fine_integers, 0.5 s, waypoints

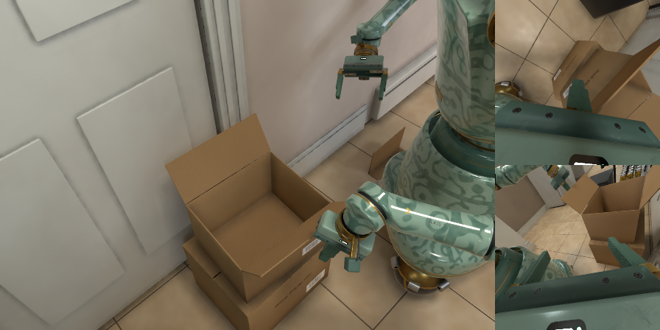R 323 -132 582, 20 91 -35, 95 -27 -17, 110. L 451 361 535, 32 -3 -95, 89 -33 32, 0. Camera 546 808 1359, 9 -65 -75, -100 -5 -7
32300,-13202,58155,-17387,-11546,-10375,11000,45132,36148,53509,23728,16729,3691,0

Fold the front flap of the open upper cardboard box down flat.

32332,-13196,58097,-17412,-11599,-10394,11000,46859,34284,54091,23707,16733,3681,0
